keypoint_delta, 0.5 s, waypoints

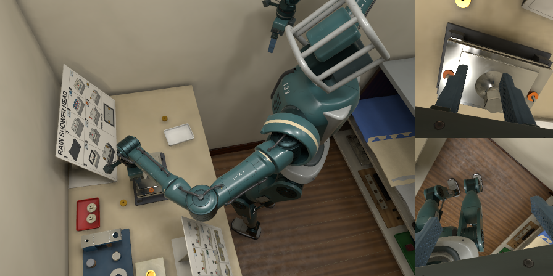R 332 848 987, 0 100 0, 46 0 89, 110. L -197 1071 480, -1 100 1, -28 -1 96, 40. Base. Camera 1195, 5 85 52, 100 -6 0

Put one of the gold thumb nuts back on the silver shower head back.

R500500500 L443557431496499498505499502 B500500500
